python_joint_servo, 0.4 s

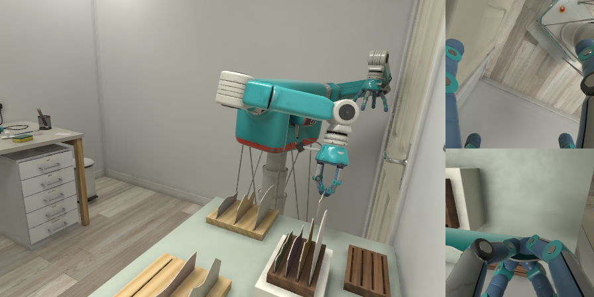R joints 73 84 -72 110 -97 88 160, 435 -437 150, 6 -24 -97, 47 86 -19, 0, tips 0 -7 122, 7 0 123, 0 7 122, -7 0 123. L joints 81 70 -34 129 -60 112 -5, 299 249 320, 0 0 -100, 0 -100 0, 126, tips 0 73 123, 73 0 123, 0 -73 123, -73 0 123. Torso joints 441. Base. Camera 704 -1128 451, -66 70 -28, 71 70 5
right.servo_j([1.272, 1.473, -1.265, 1.925, -1.686, 1.537, 2.795])
right.gripper.move(0.000)
right.move_thumb(0.000, -0.007, 0.122)
right.move_index(0.007, 0.000, 0.123)
right.move_middle(0.000, 0.007, 0.122)
right.move_ring(-0.007, 0.000, 0.123)
left.servo_j([1.406, 1.214, -0.599, 2.254, -1.039, 1.961, -0.083])
left.gripper.move(0.126)
left.move_thumb(0.000, 0.073, 0.123)
left.move_index(0.073, 0.000, 0.123)
left.move_middle(0.000, -0.073, 0.123)
left.move_ring(-0.073, 0.000, 0.123)
torso.move(0.441)
base.move(0.000, 0.000, 0.000)

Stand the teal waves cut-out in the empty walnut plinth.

right.servo_j([1.227, 1.224, -1.306, 1.523, -1.788, 1.450, 2.633])
right.move_thumb(0.000, 0.008, 0.113)
right.move_index(-0.016, -0.002, 0.106)
right.move_middle(0.000, -0.015, 0.107)
right.move_ring(0.016, -0.002, 0.107)
